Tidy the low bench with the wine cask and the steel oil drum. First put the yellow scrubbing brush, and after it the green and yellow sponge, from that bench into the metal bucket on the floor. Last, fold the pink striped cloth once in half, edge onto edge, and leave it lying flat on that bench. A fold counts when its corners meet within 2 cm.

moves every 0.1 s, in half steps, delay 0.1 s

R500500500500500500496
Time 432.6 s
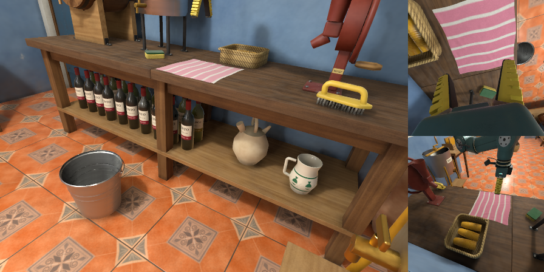C530 R504512532500600500448500414092e539465466

R507502496
R518508491500500500494
R536516478
R556524468500500500496
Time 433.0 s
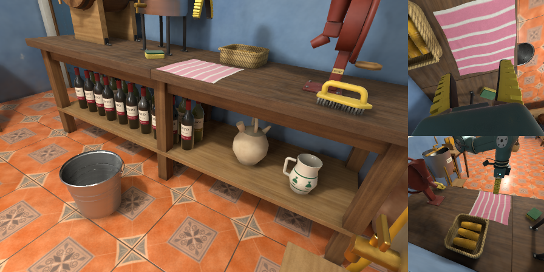C530 R506513530500600500448500414086e540465465

R574534456
R588540448500500500496
R593540441
R592540439500500500496
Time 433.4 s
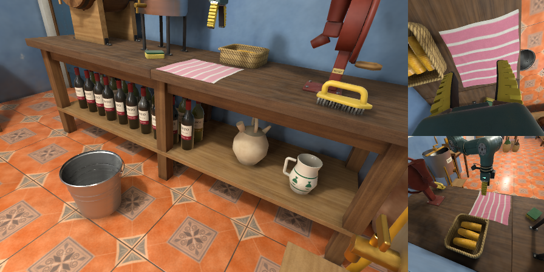C530 R523521520499600500448499414079e550467453

R590538434501500497500
R587534429501500497495
R584530424501502497500
R583528422500502496495
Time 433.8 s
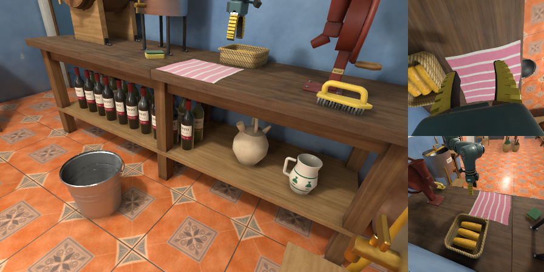C530 R542528505500600500448500414071e559465435

R584524419502502495500
R585520421503502494500
R585516421502502492500
R584512424502504490500
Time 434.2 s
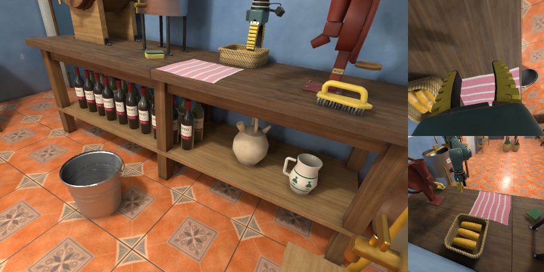C530 R560533487503600501447503415067e560458416

R578510422502506487500
R570506424503506485500
R560504425503504485500
R551502430504504486500
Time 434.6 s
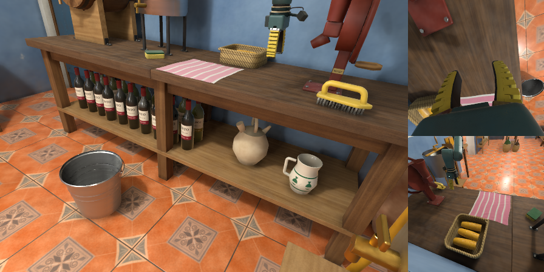C530 R576535471511599503444509418067e543452406

R542500434502504487500
R534500441502506487500
R533500446501506488500
R531500452501504488500
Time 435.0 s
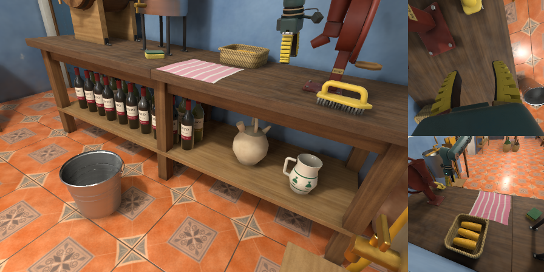C530 R584535457519598505442516420067e516450415

R536500456501504488500
R537500451501506488500
R545498449502506487500
R552498445502506487500
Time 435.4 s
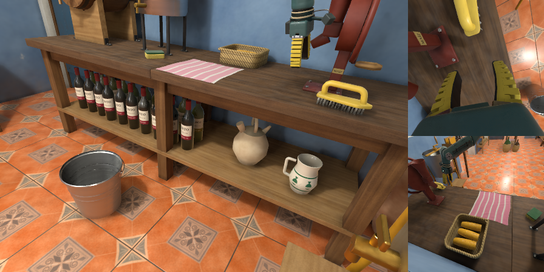C530 R590535448526596506441521422067e505452440

R564494441501506488500
R573490434501506488500
R577486436502504490500
R574484443501504493500
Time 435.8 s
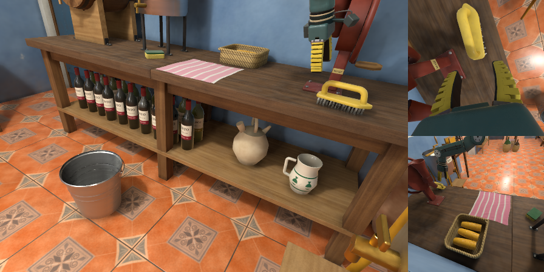C530 R604534433536593507440529425067e516460460

R559486457
R541490471499502498500
R521494484
hold
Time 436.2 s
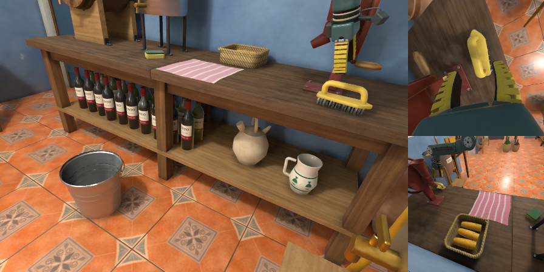C530 R615531425539592507440531426067e530465461

hold
hold
hold
R504508503498500501500
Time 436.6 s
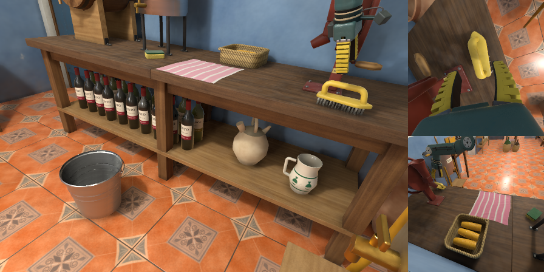C530 R616531425539592507440531426067e531465461

R507518505496500502500
R511532508495500503500
R514542509493500504500
R517546507493500504500
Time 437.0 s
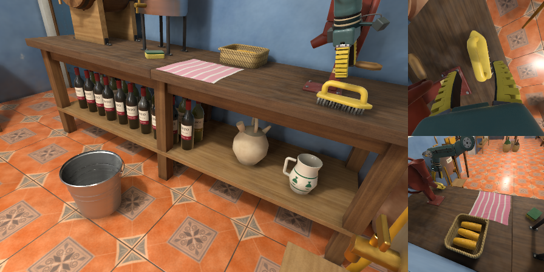C530 R617536426537593504439528425067e531465459

R517548507
R514542504498500501500
R510532502
R507522501
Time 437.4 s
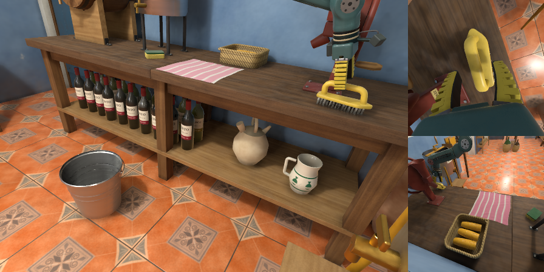C530 R621546427535594502439524425067e536467456

R503514501
hold
R500502500
hold
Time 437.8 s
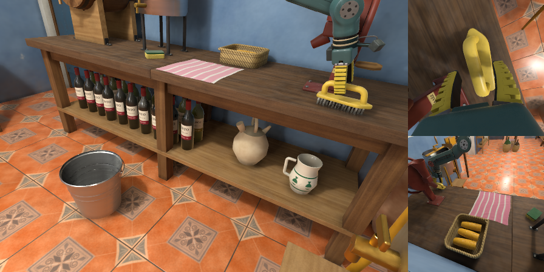C530 R622548427535594502439524425067e537468456

hold
R500500500500500500460
R500500500500500500460
R500500500500500500460
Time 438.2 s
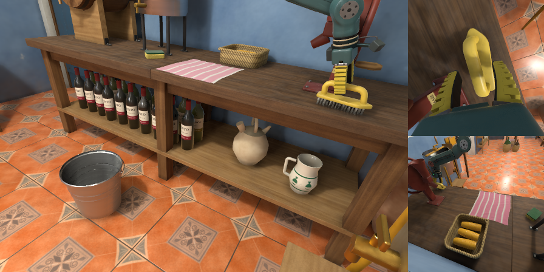C530 R622549427535594502439524425062e538468456

R500500500500500500462
hold
hold
hold
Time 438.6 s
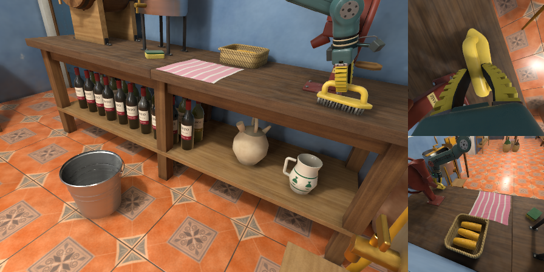C530 R622548427535594502439524425025e538468456

hold
R500500500500500500494
hold
hold
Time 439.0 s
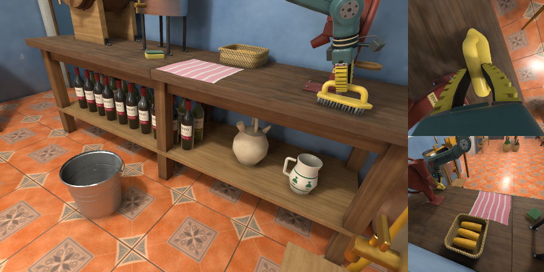C530 R622548427535594502439524425025e538468456

R496492497
R494482494
R487464484500502500500
R476448472500504500500
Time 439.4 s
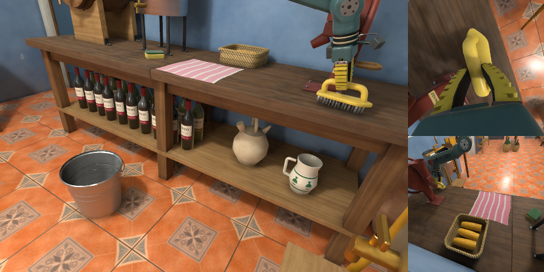C530 R620546426535594502439524425025e537467456

R456446456504516503500
R439454442506530503500
R424476430507548505500
R412500424510566506500
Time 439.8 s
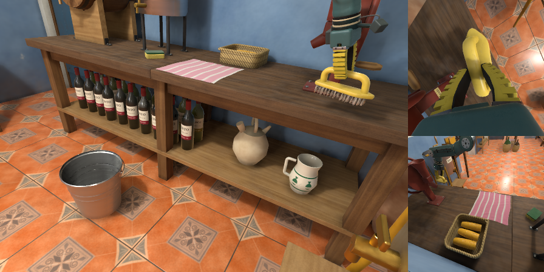C530 R610535416534594500427526436025e533465461

R408522425514578506500
R406540426515584508500
R408556429514584506500
R411566434514582506500
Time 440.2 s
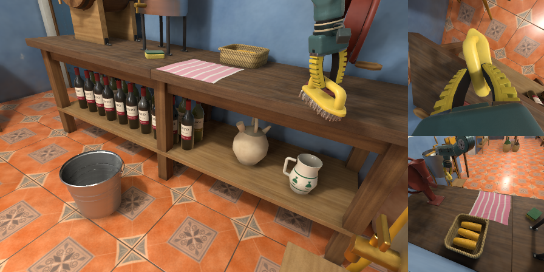C530 R590541400528596493404527489025e537465467

R411572439514580504500
R411576443512578505500
R407578450511576503500
R408578454511574503500
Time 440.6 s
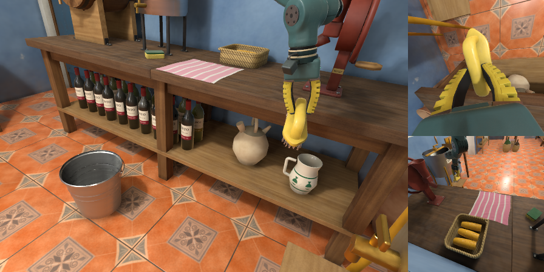C530 R571557387521597489415523547025e546468462

R401576460511572503500
R398570466511572503500
R390562477511572503500
R388554485509572504500
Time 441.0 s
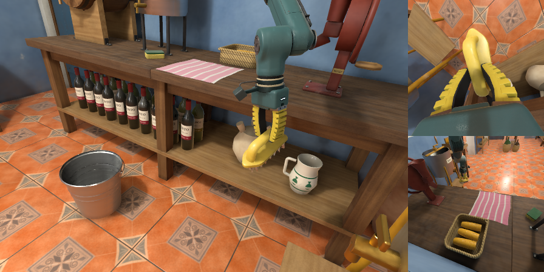C530 R549573380515598488451517586025e551469446

R395542495508564502500
R411530502508554502500
R435518505506540503500
R457510505504526503500
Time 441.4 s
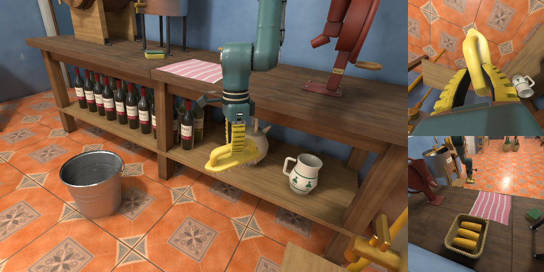C530 R528581379509599489493511599025e546466428

R480504504503514501500
hold
hold
hold
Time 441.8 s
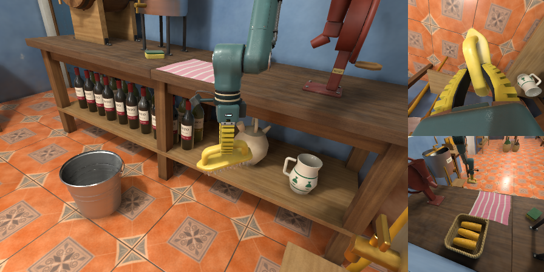C530 R524582380508599490501510599025e544464423

hold
B496500498
B489500494
B481500489
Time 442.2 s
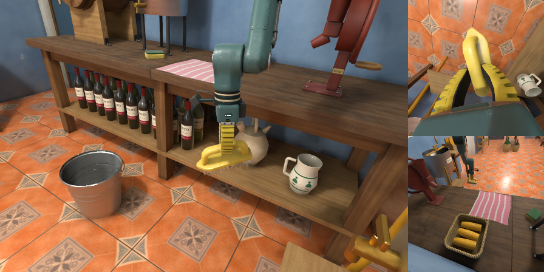C530 R524582380508599490502510599025e543464423

B473500484
B465499480
B458498476
B452497472
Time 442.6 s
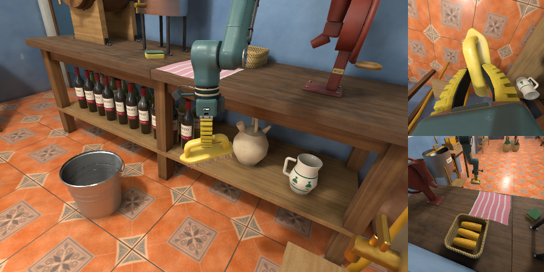C530 R509582388507599490507510599025e532464429

B447496469
B442495466
B437493464
B434490462
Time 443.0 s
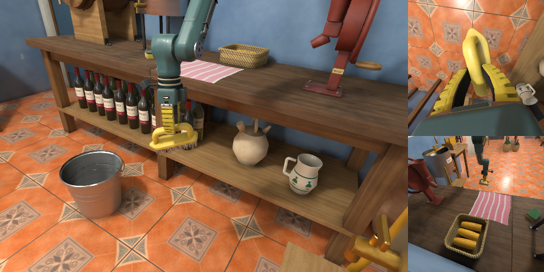C530 R481582404506599489516510598025e510464442

B432488461
B431486460
B431483460
B432481460
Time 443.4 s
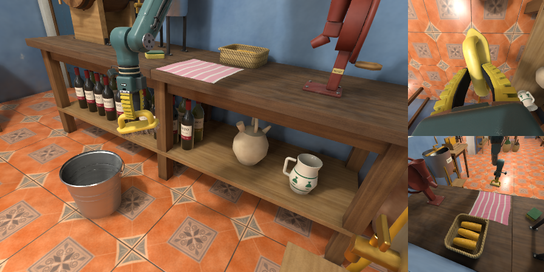C530 R447582424505599488528510595025e481464459

B434480461
B437479462
B442479464
B446479467
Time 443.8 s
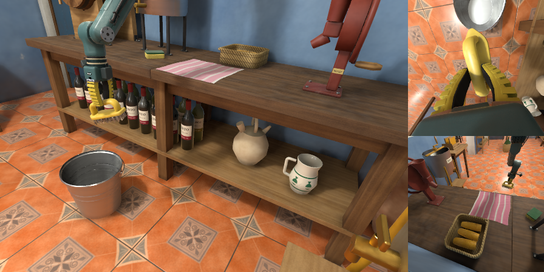C530 R418582443503599488538510592025e452464476

B452479470
B458480473
B464482476
B470484480
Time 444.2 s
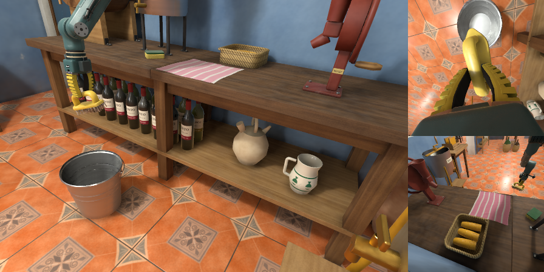C530 R390582461502599487547510588025e430464489

B477487485
B484491489
B491495494
hold
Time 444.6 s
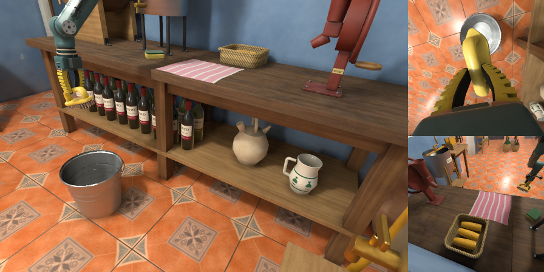C530 R380582468502599487551510586025e418464496

hold
hold
hold
hold
